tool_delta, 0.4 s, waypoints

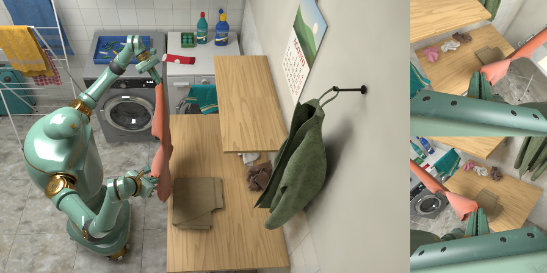R -163 1071 593, 44 70 56, 78 0 -62, 2. L -198 1069 1155, 53 71 -47, -66 0 -75, 3. Base. Camera 2450, 3 80 60, 100 -3 0

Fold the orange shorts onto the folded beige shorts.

R502499501500501499499 L498498499500501500498 B495494500
